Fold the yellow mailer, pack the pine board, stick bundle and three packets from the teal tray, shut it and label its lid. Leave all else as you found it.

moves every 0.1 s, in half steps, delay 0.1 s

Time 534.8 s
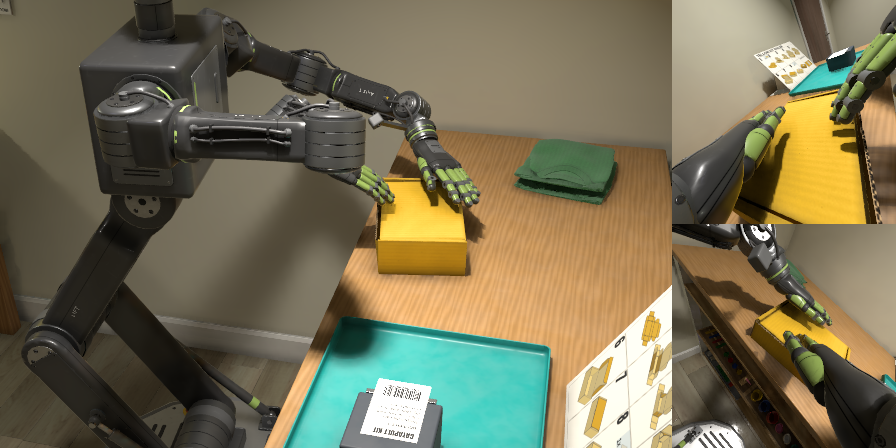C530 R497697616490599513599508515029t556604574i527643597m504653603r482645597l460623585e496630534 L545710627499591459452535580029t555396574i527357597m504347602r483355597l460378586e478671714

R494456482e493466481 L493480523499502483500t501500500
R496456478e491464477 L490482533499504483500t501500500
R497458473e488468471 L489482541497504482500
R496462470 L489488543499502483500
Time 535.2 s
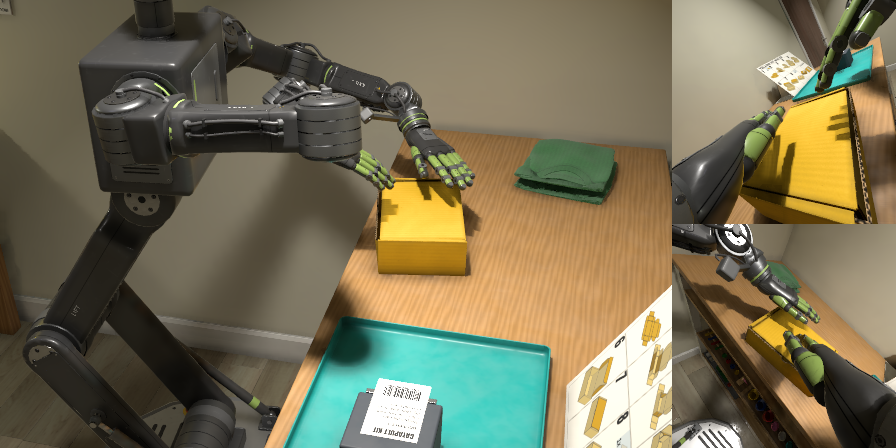C530 R497689611490599513599508515030t556604574i527643597m505653602r482645597l460623585e494623528 L544706634509590458458542581029t556396574i527357597m504347602r483355597l460378586e472669720

R495468472 L489492543499502486500l500499498
R497472473 L490494542499504489500l499498498
R497478476 L491498538501502490500
R496482480 L492498530499502492500l499499498
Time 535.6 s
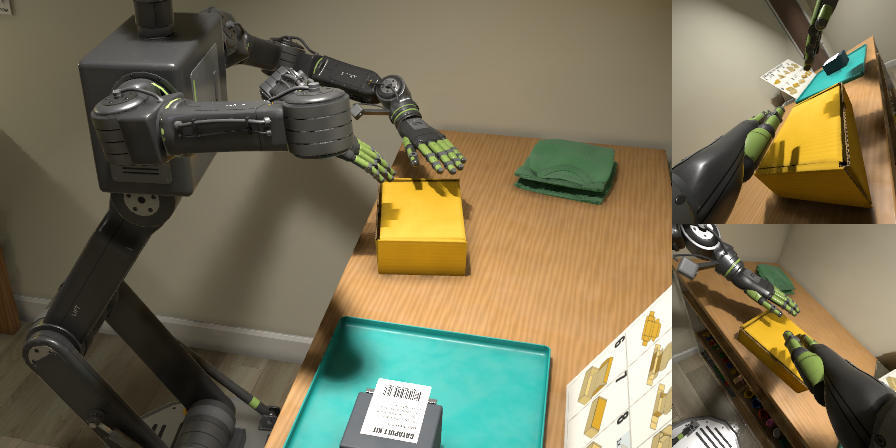C530 R496683605490599513599508515030t556604574i527643597m505653602r482645597l460623585e491619521 L542705644518589457464546581029t556396574i527357597m504347602r483355597l460376585e465667725

R496490489 L494498516l500499499
R498496496 Ll500501500
L498498499
hold
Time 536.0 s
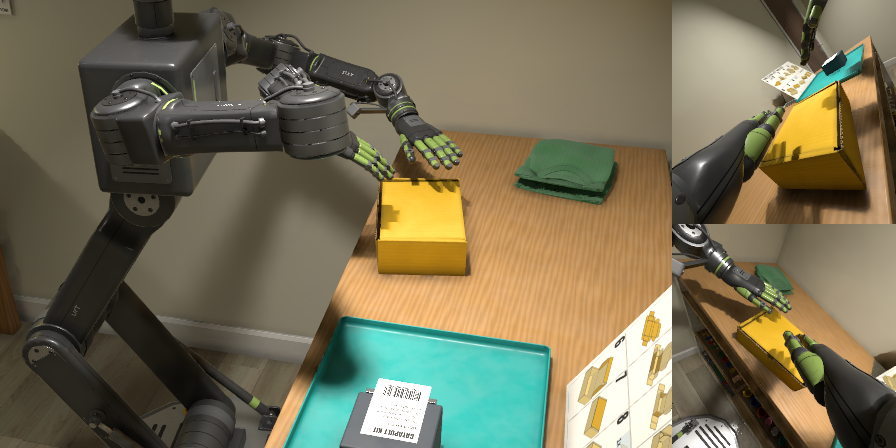C530 R496682605490599513599508515030t556604574i527643597m505653602r482645597l460623585e491618520 L542705646518588457466547581029t556396574i527357597m504347602r483355597l460377585e464666726

R497498497
R497498497
hold
L498496496
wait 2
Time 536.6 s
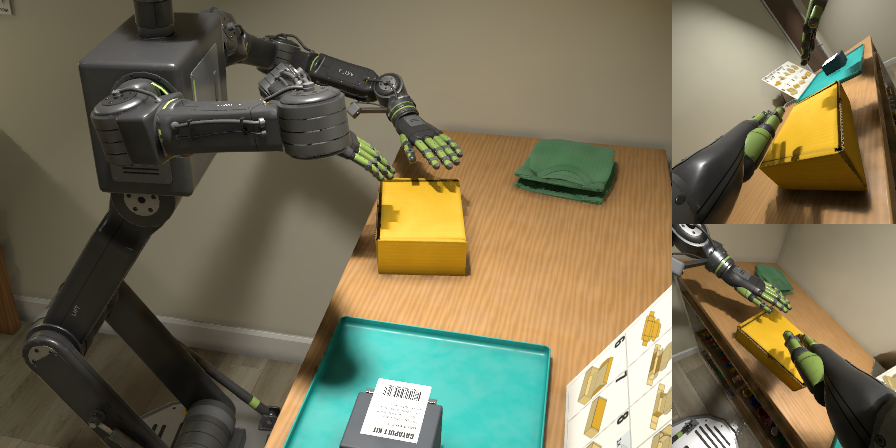C530 R496682605490599513599508515030t556604574i527643597m505653602r482645597l460623585e491618520 L542705645518588457465547581029t556396574i527357597m504347602r483355597l460378585e464666726

hold
Rt503498501i499499502
Rt519481511i498491510m500494506r501498502l500500501
Rt521453530i496478520m500483515r502489510l502498503
Rt500425544i495469523m499467520r503482515l506492510
Rt456410540i496477515m499465515r504468520l509485515
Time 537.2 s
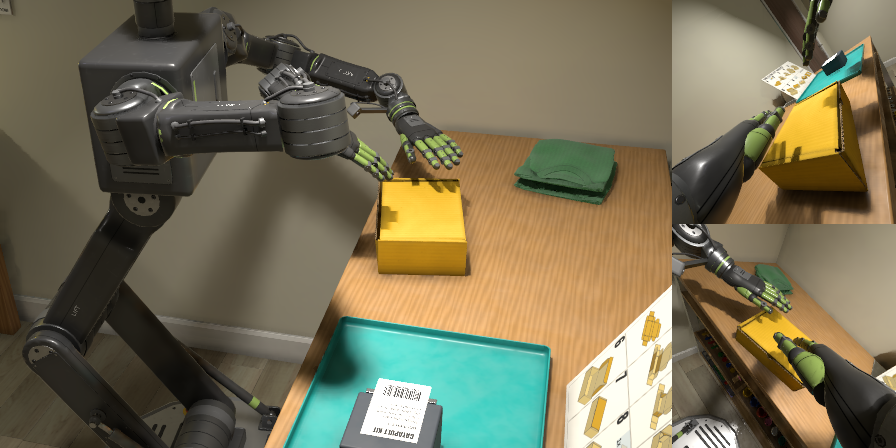C530 R496682605490599513599508515052t577562602i523624615m504636617r484635607l462620588e491618520 L542705645518588457465547581029t556396574i527357597m504347602r483355597l460378585e464666726

Rt445428522i498482509m500471509l509484514
Rt458459505r502481508l506489508
Rt482480497l503496503
Rt491492497
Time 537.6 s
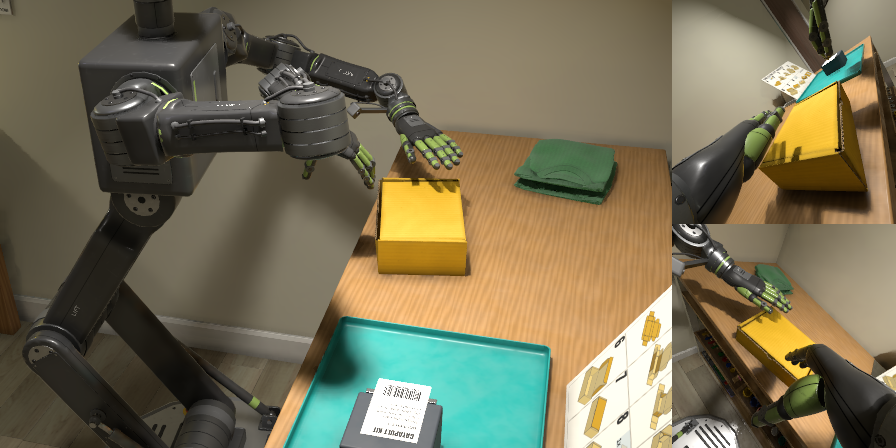C530 R496682605490599513599508515096t522491624i521606624m504607625r487608621l471605602e491618520 L542705645518588457465547581029t556396574i527357597m504347602r483355597l460378585e464666726

Rt493496499m500499500
R502500494497500500500
R510504488493498499500
R518506482488496495500e500504497
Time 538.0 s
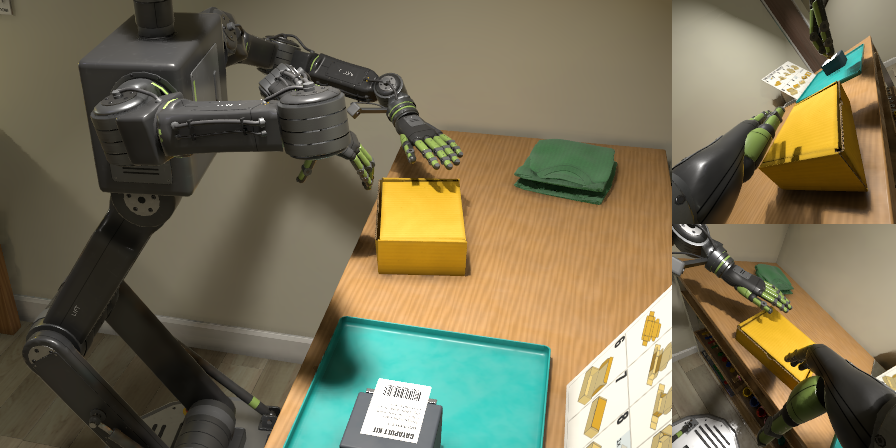C530 R497683604490599511598508515096t516488623i521606624m504606625r487607621l472605602e490618520 L542705645518588457465547581029t556396574i527357597m504347602r483355597l460378585e464666726

R522510474483494496500e500508497
R529514467477492496500e500508494
R537516458473488498500e498510490
R540518447469486499500e497512492
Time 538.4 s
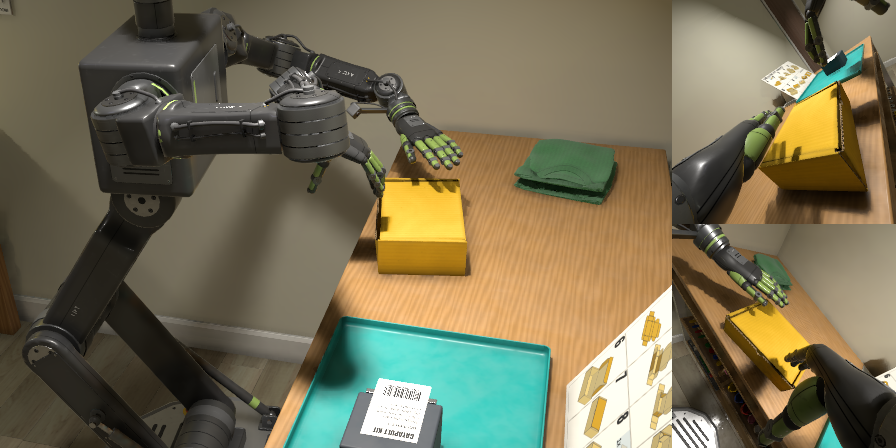C530 R503686597492600496598508520096t515488623i521606624m504606625r487607621l472605602e490620518 L542705645518588457465547581029t556396574i527357597m504347602r483355597l460378585e464666726

R542522439463486500500e498512490
R544524430459484502500e498514490
R544522422455482506500e498514490
R540522413454480510500e495516488
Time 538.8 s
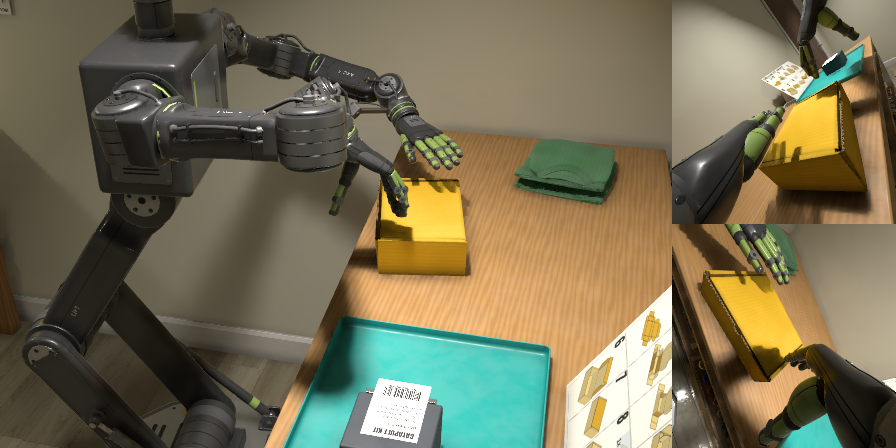C530 R515691579492592462594519528096t515488623i521606624m504606625r487607621l472605602e489623516 L542705645518588457465547581029t556396574i527357597m504347602r483355597l460378585e464666726

R538522406453478515500e495516485
R534520400450478521500e495516488
R529516396451478526500e495516488
R520518394453478530500e495520488
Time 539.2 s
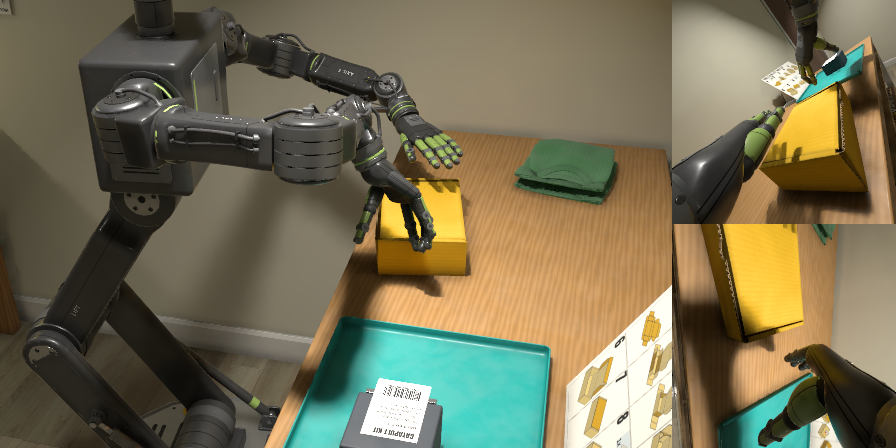C530 R522695559489574433585541531096t515488623i521606624m504606625r487607621l472605602e488627512 L542705645518588457465547581029t556396574i527357597m504347602r483355597l460378585e464667726

R518510394454478535500e493514486
R512510394456480539500e495518490
R505506399460480540500e495518490
R503500405466482542500e495514490
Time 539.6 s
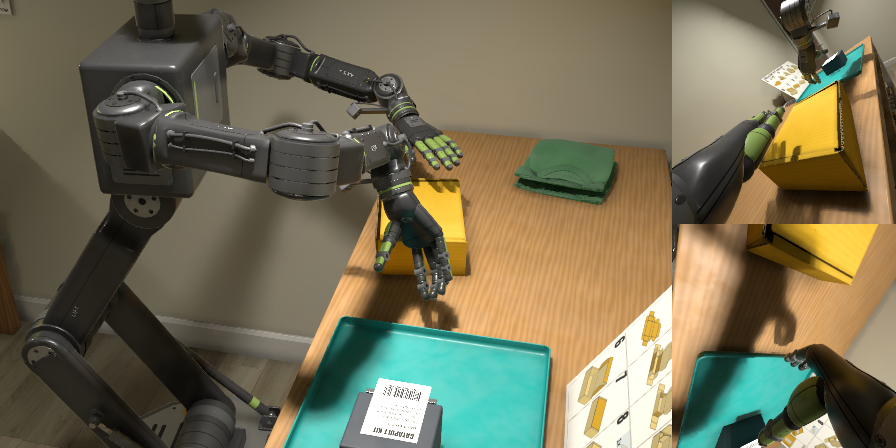C530 R525697535484543411564573524096t515488623i521606624m504606625r487607621l472605602e486630509 L542705645518588457465547581029t556396574i527357597m504347602r483355597l460378585e464666726

R497502408469484545500e494514489
R494500415473486543500e494514489
R493496425478488541500e495514490
R491496434483490538500e495512493
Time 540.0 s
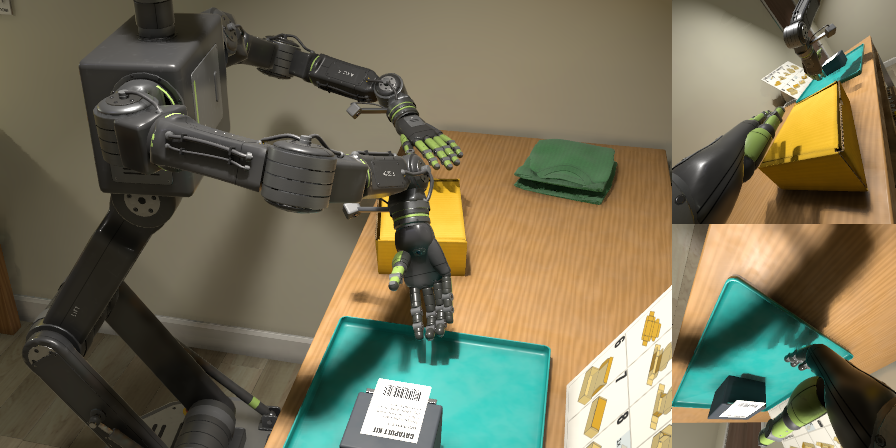C530 R525696513485514402530595509096t515488623i521606624m504606625r487607621l472605602e485633506 L542705645518588457465547581029t556396574i527357597m504347602r483355597l460378585e464666726

R489498443486492535500e495510493
R491496452489494531500e495508493
R493496462492496525500
R494494471494498519500
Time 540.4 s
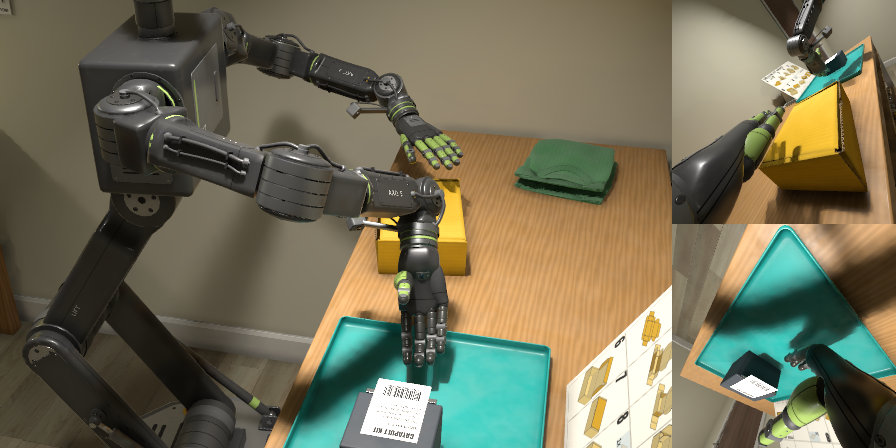C530 R524695503487504401508600503096t515488623i521606624m504606625r487607621l472605602e483635505 L542705645518588457465547581029t556396574i527357597m504347602r483355597l460378585e464667726

R493496481495498512500
R495498490498498506500
hold
R498498499
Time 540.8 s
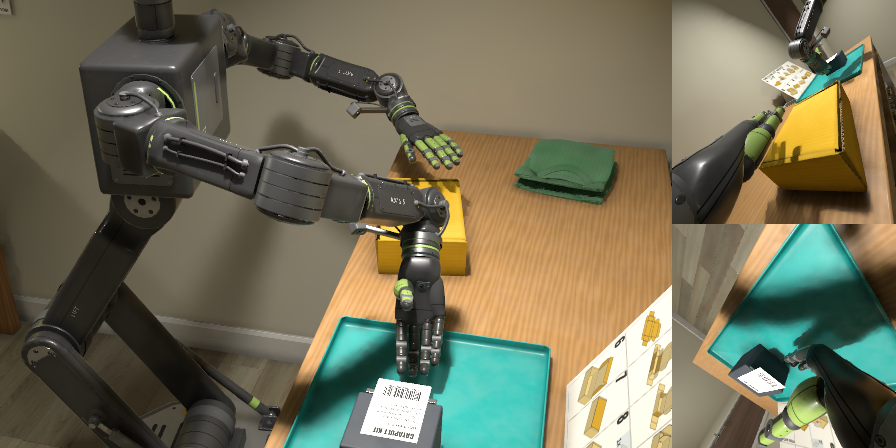C530 R523695500489500401500600500096t515488623i521606624m504606625r487607621l472605602e483634504 L542705645518588457465547581029t556396574i527357597m504347602r483355597l460378585e464667726

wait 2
R498506496t500502501i500499500r500496500l500497502
R498512490t500507502i500497501m500498500r500494500l500496502
R496518486t500505501i500497501m500495500l500497502
R496520483t500511501i500486501m500488500r500490500l500493503
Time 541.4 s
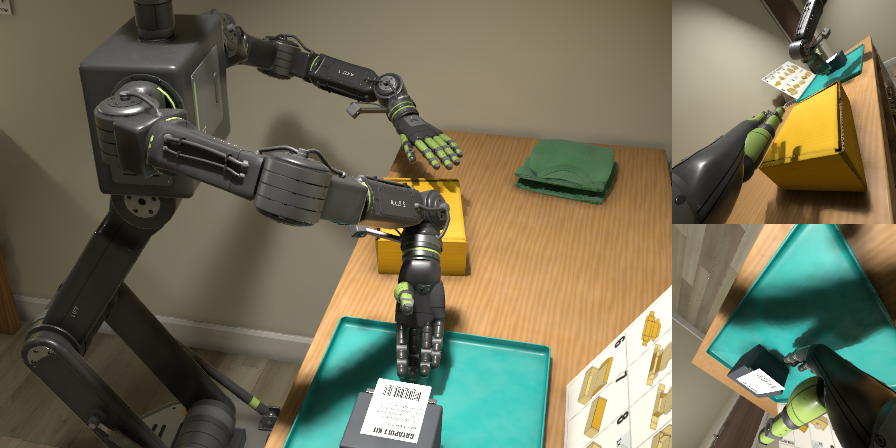C530 R523697499489500401500600500096t515491624i521604625m504605625r487602621l472601604e483636504 L542705645518588457465547581029t556396574i527357597m504347602r483355597l460378585e464667726

R496522480t500511500m500488500r500488500
R496520478t500511500i500490500m500488500r500488500l501493503
R494516476t500510500i500491500m500488500r500488500l501490503
R496514478t500511500i500490500m500488500r500488500l501482502
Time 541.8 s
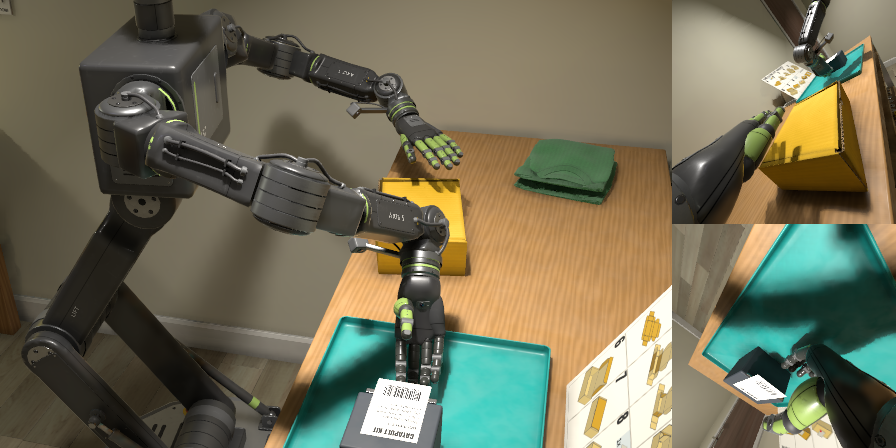C530 R522701494489500401500600500071t515504625i521590626m504591625r487589621l472594607e482638502 L542705645518588457465547581029t556396574i527357597m504347602r483355597l460378585e464667726

R496510480t500512500i500491500m500488500r500488500l500484501
R495506485t500510500i500490500m500489500r500495500l500495500
R497502492t500502500i500495500m500495500r500495500l500498500
Rt500502500i500495500m500496500
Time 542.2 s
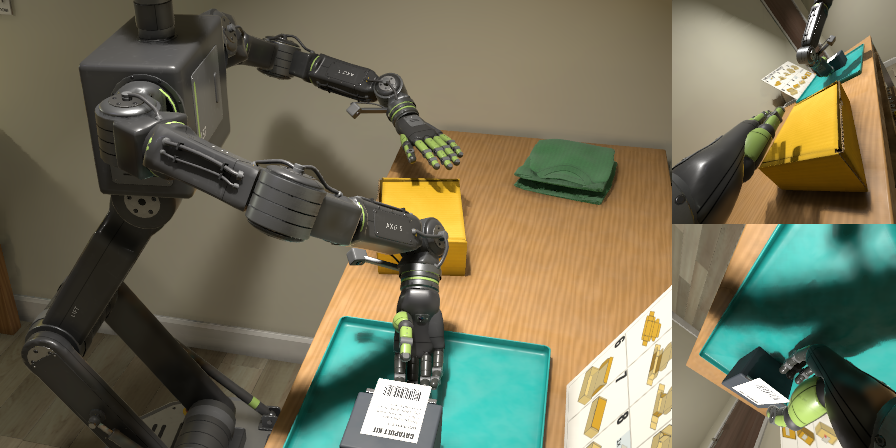C530 R522704491489500401500600500043t515517625i521576626m504575625r487577622l473579609e481639501 L542705645518588457465547581029t556396574i527357597m504347602r483355597l460378585e464667726

Rm500499500
Rt500506499i500495499m500497499
Rt500502499i500498499m500499499
Rt500501500i500500499m499500500
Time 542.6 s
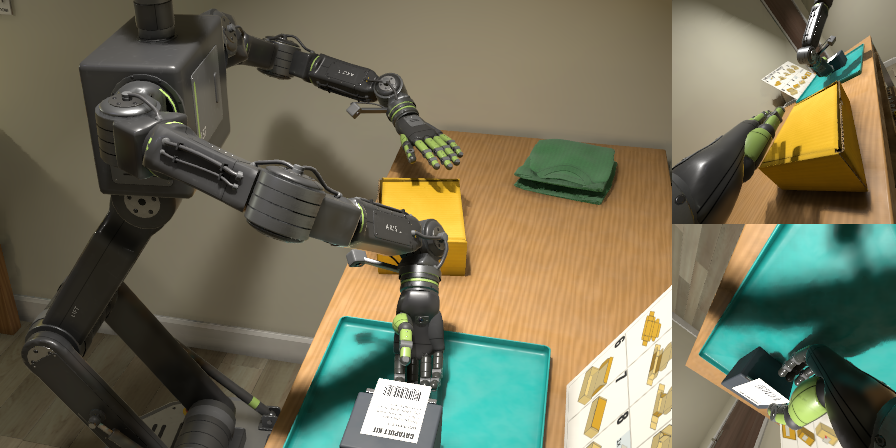C530 R522704491489500401500600500037t515520624i521572625m504573625r487574622l473577609e481639501 L542705645518588457465547581029t556396574i527357597m504347602r483355597l460378585e464667726

R498498496t500501500i500499500r500499500l500498500
R497498492t500506499i500496500m500499500
R495500485t500502500i500500501m500499500r500496500l500496500
R496500480t500508499i500497500m500497500r500497500
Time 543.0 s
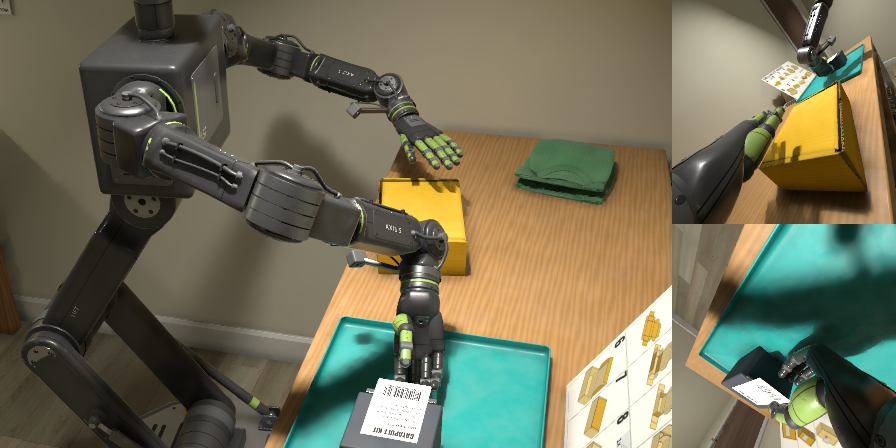C530 R522704489489500401500600500033t515524624i521570625m504573625r487573622l473575609e480639500 L542705645518588457465547581029t556396574i527357597m504347602r483355597l460378585e464667726

R496500478t500502501i500497500m500496500r500495500l500495500
R497498479t500502501m500495500
R497498482t500501501i500497500m500495500r500496500l500496500
R495498485t500503499m500499500r500498500l500498500
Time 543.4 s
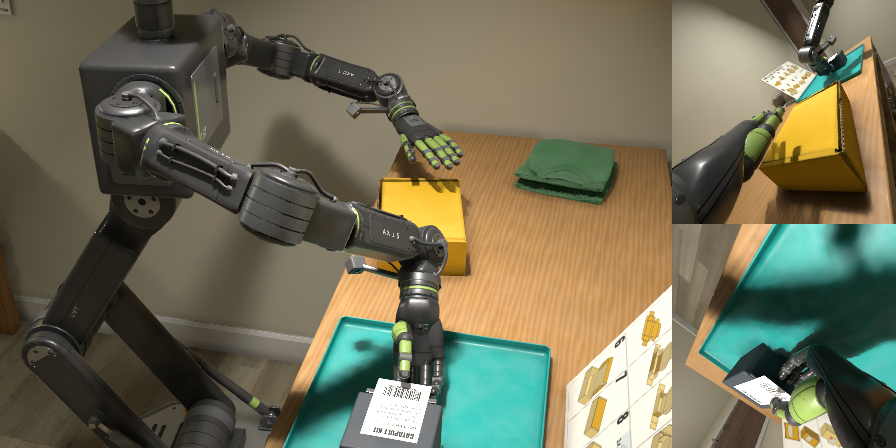C530 R521704485489500401500600500027t515526625i521567625m504569625r487568622l473570609e478639498 L542705645518588457465547581029t556396574i527357597m504347602r483355597l460378585e464667726

R496498489t500510498i500495499m500498500
Rt500501500i500499500
hold
Rt500501501i500497501m500495500r500495500l500495500
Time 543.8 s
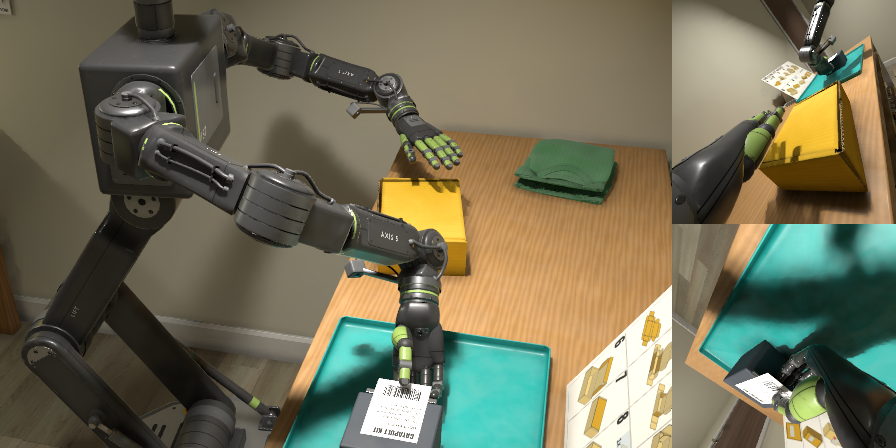C530 R521704483489500401500600500020t515530624i521565625m504566625r487567622l473569609e478639498 L542705645518588457465547581029t556396574i527357597m504347602r483355597l460378585e464667726

hold
Rt500504500i500495500m500495500r500495500l500495500
Rt500504500i500494500m500495500r500495500l500495500 L497498500
Rt500504500i500494500m500495500r500495500l500495500
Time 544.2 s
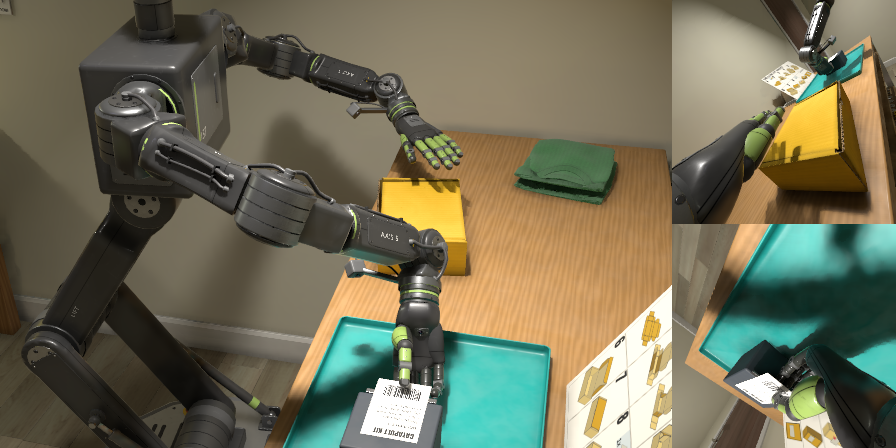C530 R521704483489500401500600500011t515534624i521560626m504560625r487561622l472562609e478639498 L542705645518588457465547581029t556396574i527357597m504347602r483355597l460378585e464667726

Rt500504500i500494500m500495500r500495500l500495500
Rt500504500i500493499m500495500r500495500l500495500
Rt499504500m500495500r500495500l500495500
Rt499505500m500495500r500495500l500495500
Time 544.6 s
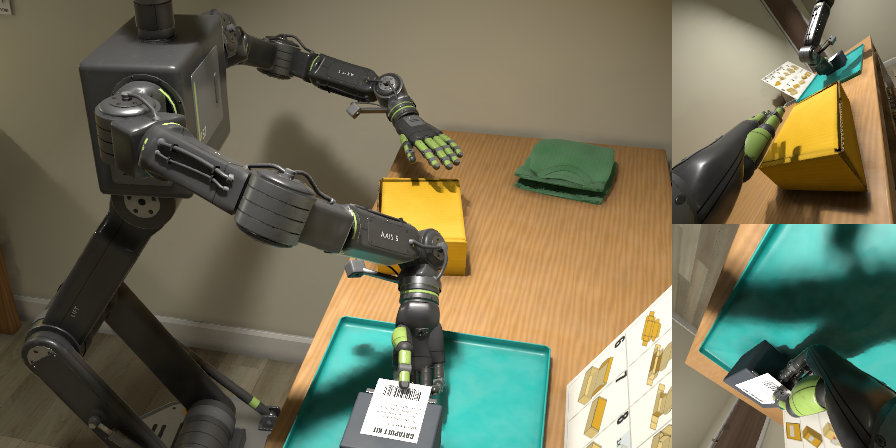C530 R521704483489500401500600500001t516538625i521553625m504555625r487555622l472557609e478639498 L542705645518588457465547581029t556396574i527357597m504347602r483355597l460378585e464667726

Rt500501500i500499500m501500500r500493500l500494500
Rt501508497i500495498m500499499
Rt502515494i499491497m500497498
Rt502519491i499489495m500496497
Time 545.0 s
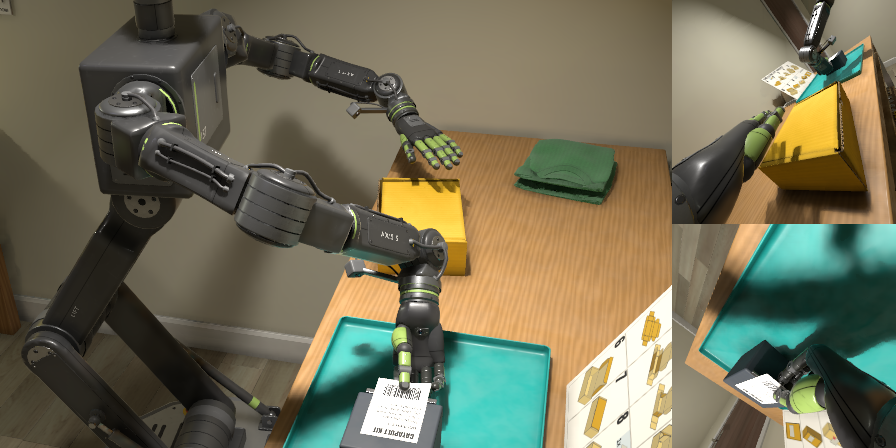C530 R521704483489500401500600500000t515540624i521552626m504553625r487548622l472550609e478639498 L542705645518588457465547581029t556396574i527357597m504347602r483355597l460378585e464667726

Rt502518492
R497496500503500500500i499487495m501495498l501499500
R496492502507500498500t501517493
R497488503508500497500
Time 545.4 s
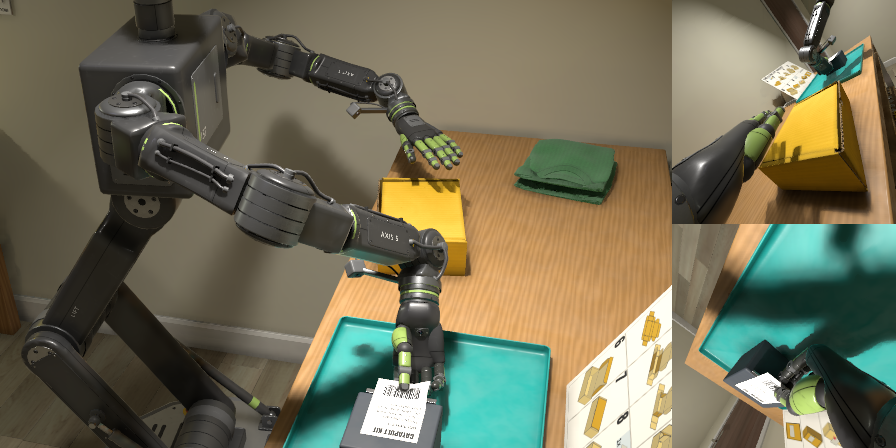C530 R521704483489501401500600501000t516541623i522552626m504552625r487547622l472550609e477638497 L542705645518588457465547581029t556396574i527357597m504347602r483355597l460378585e464667726

R499486507510500498500
R500480513510500498500
R500472518511500496500
R501470520513502498500
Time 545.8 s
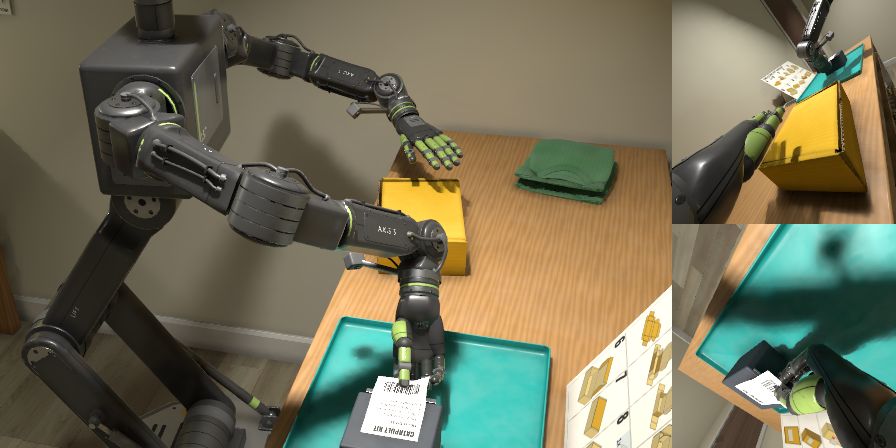C530 R521700486489510401503599510000t516542623i522551626m505553625r487547622l473549609e475635495 L542705645518588457465547581029t556396574i527357597m504347602r483355597l460378585e464667726

R504470520513502498500
R504472520508500497500
R503474518507500498500
R503478515t502516494m500494497
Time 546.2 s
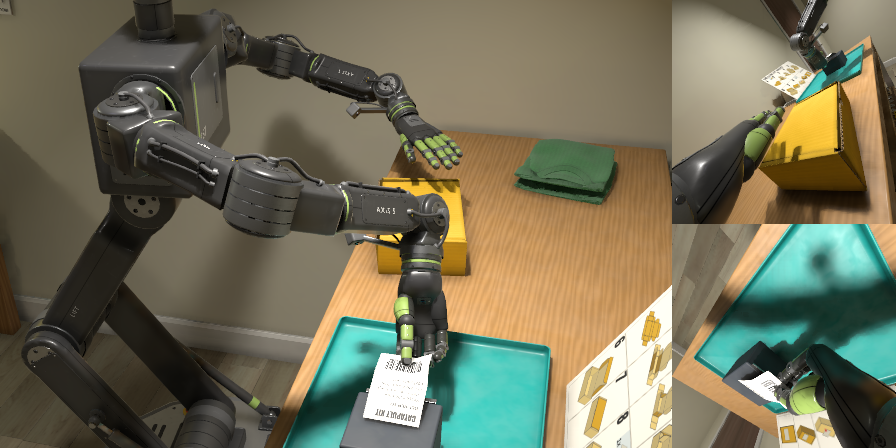C530 R523695490489518402504598518000t516542623i522551626m505553625r487547622l473549609e474632494 L542705645518588457465547581029t556396574i527357597m504347602r483355597l460378585e464667726

R501482514504500498500
R501486511
R501490508
R500494506
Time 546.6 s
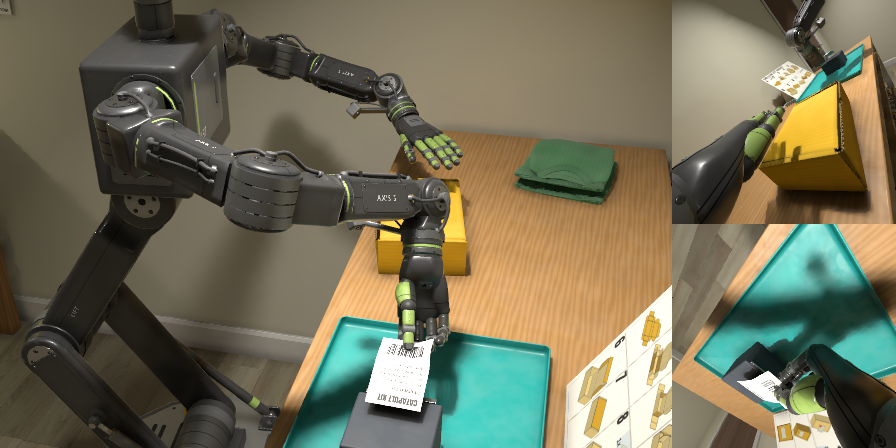C530 R523692493489520403505598519000t516541624i522551626m504552625r487547622l473549609e475631494 L542705645518588457465547581029t556396574i527357597m504347602r483355597l460378585e464667726

hold
hold
R502494510503494500500
R506492521503488500500e508486509
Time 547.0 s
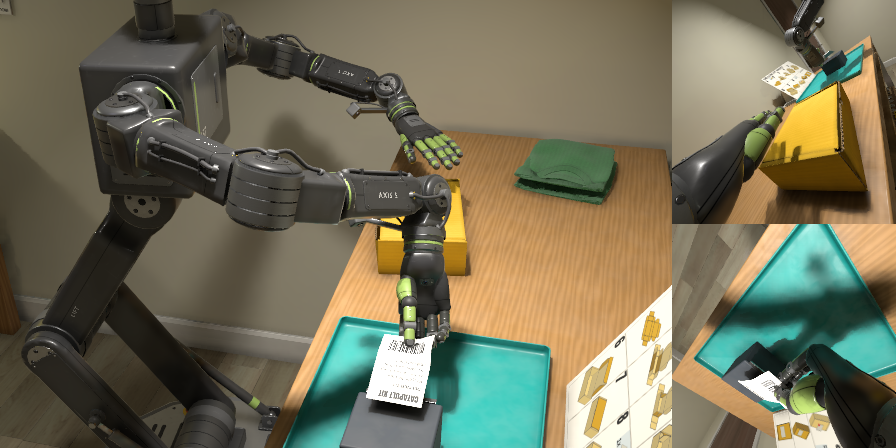C530 R524691494491521403505598520000t516541624i522551626m504552625r487547622l473549609e475631495 L542705645518588457465547581029t556396574i527357597m504347602r483355597l460378585e464667726

R508492528500486500500i497487494m500493496e511488512
R506492529500486500500
R508490533500484500500
R508490533500482500500
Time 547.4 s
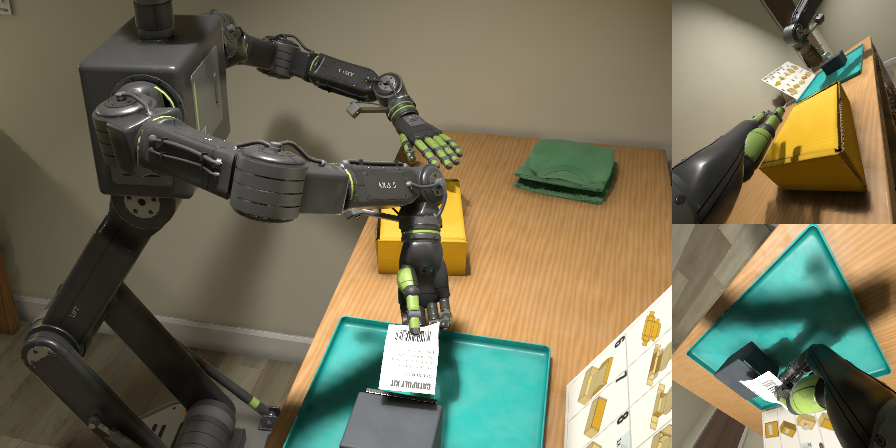C530 R526690500500521402503598521000t514541624i519551625m504552625r487547622l473549609e477629497 L542705645518588457465547581029t556396574i527357597m504347602r483355597l460378585e464667726

R508488536500480500500
R509490539500478500500
R509490545500476500500
R508490549500476500500
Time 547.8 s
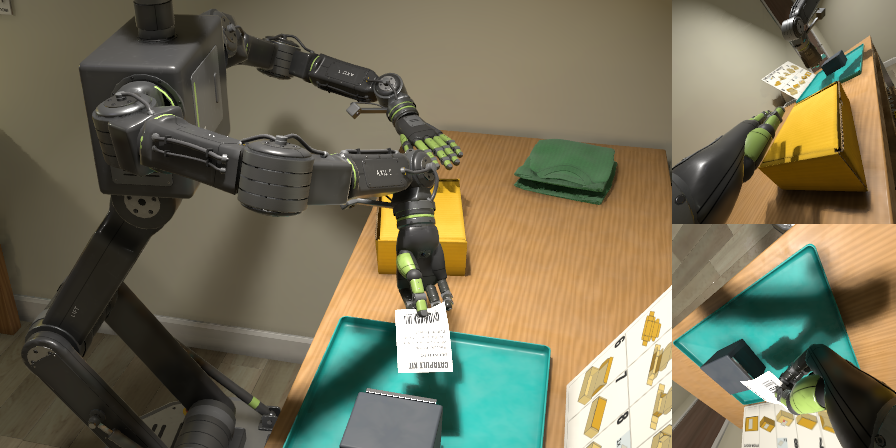C530 R529688509516521403499598521000t514541624i519551625m504552625r487547622l473549609e479627500 L542705645518588457465547581029t556396574i527357597m504347602r483355597l460378585e464667726

R507488553500474500500
R507488559500472500500
R508488565500470500500
R508488570500468500500e521486531
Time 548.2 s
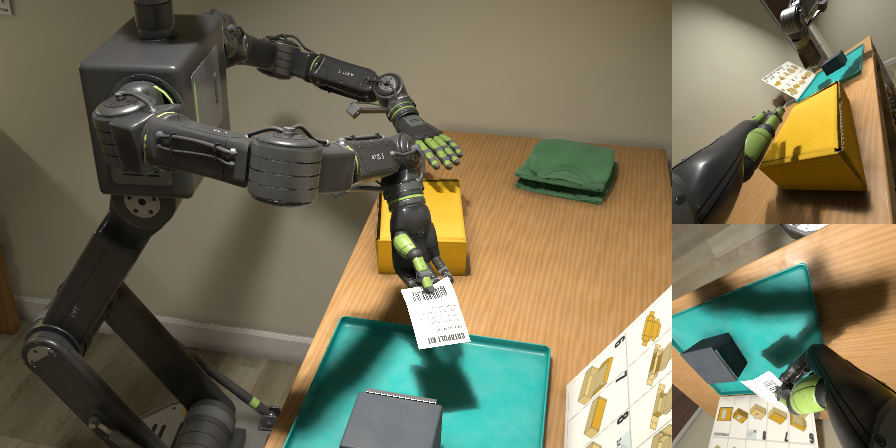C530 R532686522536521409495598520000t514541624i519551625m504552625r487547622l473549609e483626504 L542705645518588457465547581029t556396574i527357597m504347602r483355597l460378585e464667726

R507490575500466500500
R503492576500466500500
R497496580502464501500
R496496581500464503500
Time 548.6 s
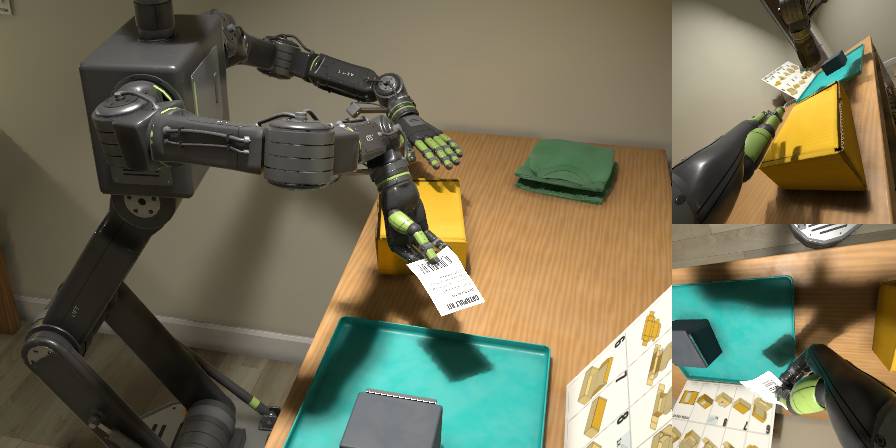C530 R535684539558521421489598518000t514541624i519551625m504552625r487547622l473549609e487624511 L542705646518588457465547581029t556396574i527357597m504347602r483355597l460378585e464667726

R496496584500464500500
R496498584500464500500
R493500581500464500500
R493500579500466500500e517494538
